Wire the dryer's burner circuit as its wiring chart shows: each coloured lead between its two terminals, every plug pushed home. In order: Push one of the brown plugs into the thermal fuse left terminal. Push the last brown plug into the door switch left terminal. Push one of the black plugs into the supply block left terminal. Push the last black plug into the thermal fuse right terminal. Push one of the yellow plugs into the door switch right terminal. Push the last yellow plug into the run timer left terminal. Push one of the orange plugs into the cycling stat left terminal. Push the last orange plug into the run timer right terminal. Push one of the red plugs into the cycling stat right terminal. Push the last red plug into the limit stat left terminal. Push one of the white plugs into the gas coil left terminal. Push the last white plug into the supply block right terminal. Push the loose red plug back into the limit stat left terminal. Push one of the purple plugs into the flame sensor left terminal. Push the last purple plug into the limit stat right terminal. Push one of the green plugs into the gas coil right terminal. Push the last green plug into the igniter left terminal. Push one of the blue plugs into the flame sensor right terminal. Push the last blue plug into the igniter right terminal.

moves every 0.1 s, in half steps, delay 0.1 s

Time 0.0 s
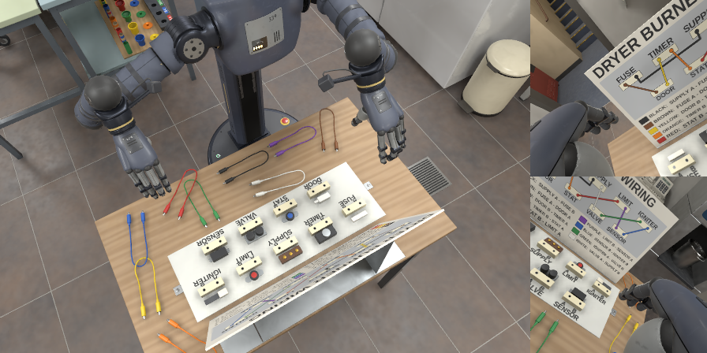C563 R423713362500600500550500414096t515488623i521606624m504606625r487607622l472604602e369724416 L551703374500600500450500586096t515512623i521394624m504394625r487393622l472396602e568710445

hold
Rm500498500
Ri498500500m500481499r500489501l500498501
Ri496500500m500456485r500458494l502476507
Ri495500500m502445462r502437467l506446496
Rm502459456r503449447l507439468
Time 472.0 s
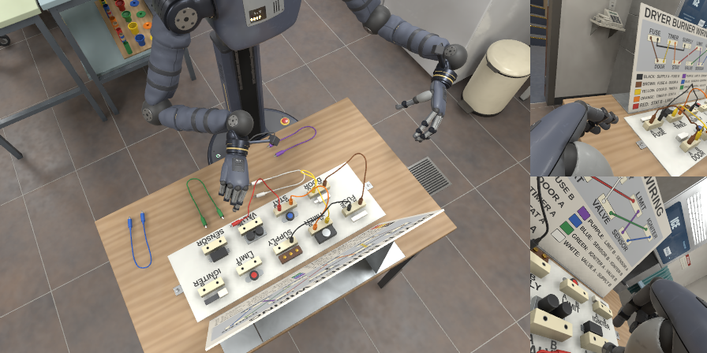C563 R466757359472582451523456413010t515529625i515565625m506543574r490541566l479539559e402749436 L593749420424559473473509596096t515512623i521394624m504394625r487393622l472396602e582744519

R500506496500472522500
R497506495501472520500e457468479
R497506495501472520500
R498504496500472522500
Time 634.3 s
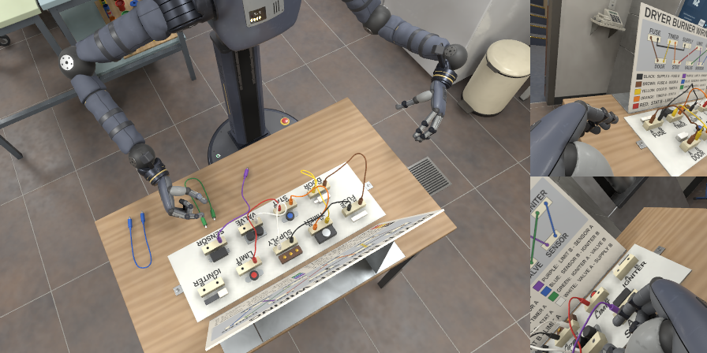C563 R442760359595527483475530408012t515528624i515566626m507543574r490541566l478539559e359709449 L593749420424559473473509596096t515512623i521394624m504394625r487393622l472396602e582744519

R505502529523520487500
R506502526526518490500
R508502527530516492500e510524540
R508500527531514494500
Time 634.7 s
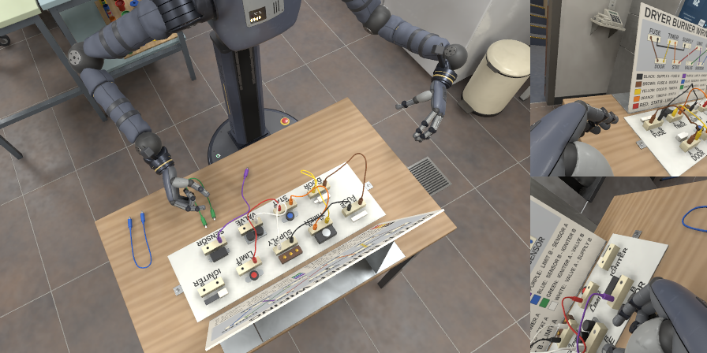C563 R443761365594523474466549420012t515528624i515566626m507543574r490541566l478539559e361715459 L593749420424559473473509596096t515512623i521394624m504394625r487393622l472396602e582744519

R509500529531514496500
R507500528530512499500e501502511
R510500526532508502500
R513502523532504507500
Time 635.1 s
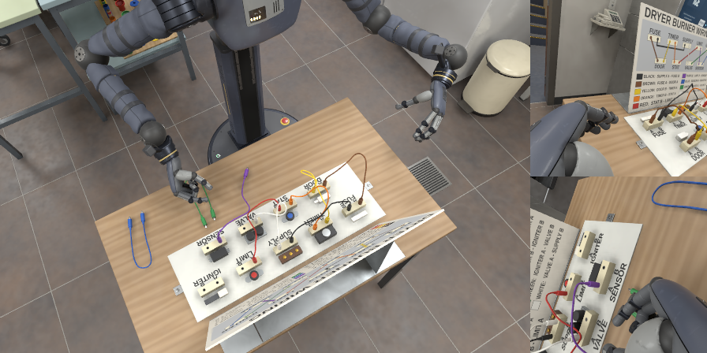C563 R446761372591530473459568439012t515528624i515566626m507543574r490541566l478539559e362717462 L593749420424559473473509596096t515512623i521394624m504394625r487393622l472396602e582744519

R515500522533502509500
R515500522532500511500
R517500521531498514500
R518502520528496517500
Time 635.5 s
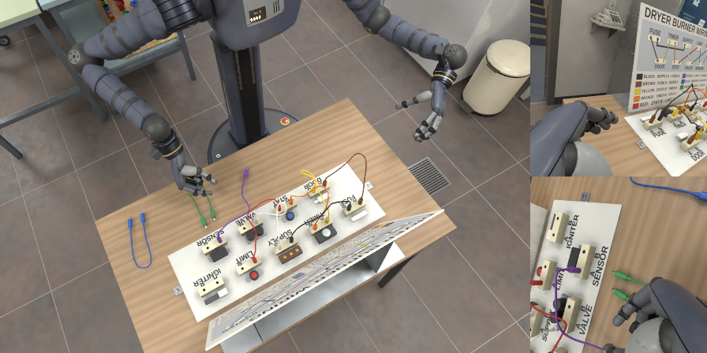C563 R448761376589542480454575454012t515528624i515566626m507543574r490541566l478539559e360713453 L593749420424559473473509596096t515512623i521394624m504394625r487393622l472396602e582744519

R518504518527494520500e500464425
R519504517526494523500
R521504516525492524500
R521502516521492525500
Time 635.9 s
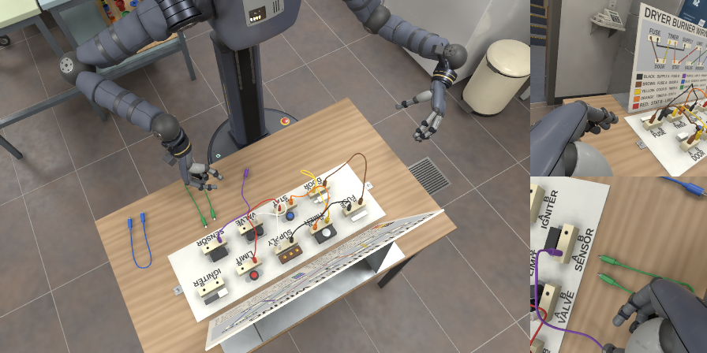C563 R453763381580560495442574467012t515528624i515566626m507543574r490541566l478539559e361705436 L593749420424559473473509596096t515512623i521394624m504394625r487393622l472396602e582744519

R518502514519492526500e526470419
R518502514519492526500e534514442
R520504515517492527500
R523506516514490529500
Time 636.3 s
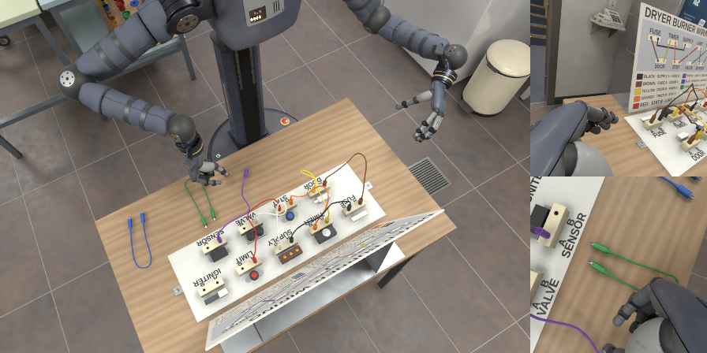C563 R455764384568573506431567473012t515528624i515566626m507543574r490541566l478539559e368706422 L593749420424559473473509596096t515512623i521394624m504394625r487393622l472396602e582744519

R525504515512490530500e562564457
R524504513512490530500
R525504510511492532500
R525506510511492532500e575542457
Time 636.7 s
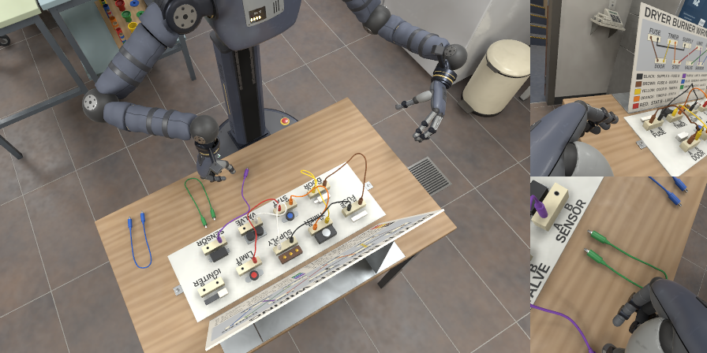C563 R460766388546587518418550473012t515528624i515566626m507543574r490541566l478539559e382720414 L593749420424559473473509596096t515512623i521394624m504394625r487393622l472396602e582744519

R525506510508492531500e572522452
R526506512507492532500e567492441
R528506513507492532500e567462426
R526508512507492532500e569440421
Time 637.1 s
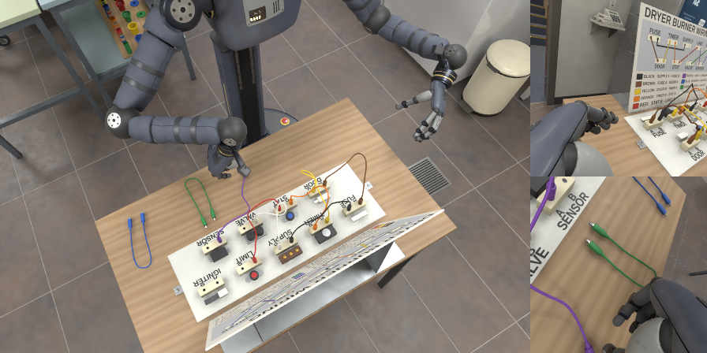C563 R465768390527593524411533470012t515528624i515566626m507543574r490541566l478539559e397718401 L593749420424559473473509596096t515512623i521394624m504394625r487393622l472396602e582744519

R522508514506494535500e576436426
R522506514504494536500e585438437
R522506514503494534500e590444448
R519510513502496532500e589452460
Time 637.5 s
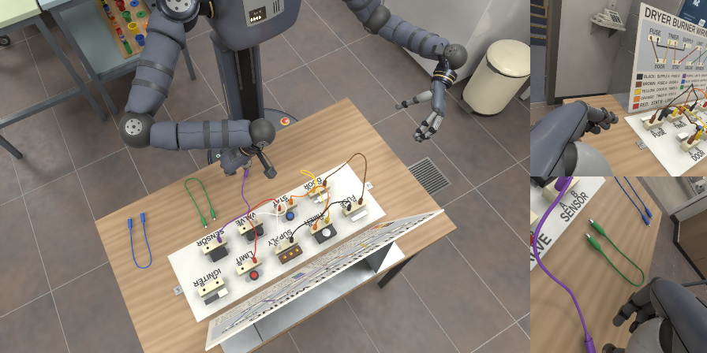C563 R469769393501596528406511467012t515528624i515566626m507543574r490541566l478539559e415706387 L594749420424559473473509596096t515512623i521394624m504394625r487393622l472396602e582744519

R514516511502498523500e570468475
R510522506502498513500e545482487
R505524506e524492495
R503522505
